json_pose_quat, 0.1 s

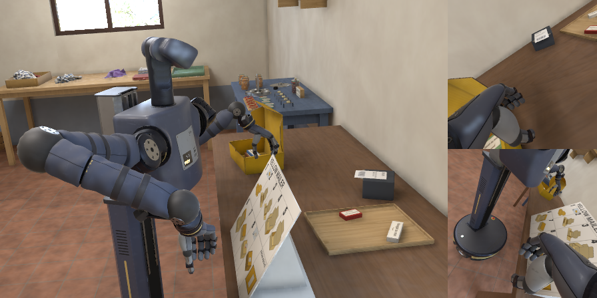R 271 -359 915, 0 0 -100, -17 99 0, 42, tips 15 18 124, 21 75 126, 4 75 125, -12 75 121, -28 78 109. L 236 513 892, 4 -10 -99, -91 -41 0, 56, tips 15 -11 125, 21 -82 126, 4 -82 125, -12 -83 122, -27 -85 109. Base. Camera 691 -1257 1517, -32 90 -31, 95 32 -6
{"right": {"position": [0.271, -0.359, 0.915], "rotation": [0.001, -0.086, 0.996, -0.002], "gripper": 0.042, "thumb": [0.015, 0.018, 0.124], "index": [0.021, 0.075, 0.126], "middle": [0.004, 0.075, 0.125], "ring": [-0.012, 0.075, 0.121], "little": [-0.028, 0.078, 0.109]}, "left": {"position": [0.236, 0.513, 0.892], "rotation": [0.029, 0.839, -0.541, 0.044], "gripper": 0.056, "thumb": [0.015, -0.011, 0.125], "index": [0.021, -0.082, 0.126], "middle": [0.004, -0.082, 0.125], "ring": [-0.012, -0.083, 0.122], "little": [-0.027, -0.085, 0.109]}, "base": [0.000, 0.000, 0.000]}

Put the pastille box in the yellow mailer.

{"right": {"thumb": [0.015, 0.018, 0.125]}, "left": {"position": [0.274, 0.483, 0.891], "rotation": [0.038, 0.819, -0.570, 0.059], "middle": [0.004, -0.083, 0.125], "little": [-0.027, -0.084, 0.109]}}
